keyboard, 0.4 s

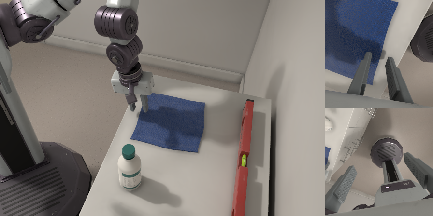R -330 432 397, 0 100 0, -86 0 -51, 104. L -33 717 622, 17 99 -3, -96 17 20, 30. Camera 742, 4 75 66, 100 -5 0

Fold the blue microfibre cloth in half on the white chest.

L> f19
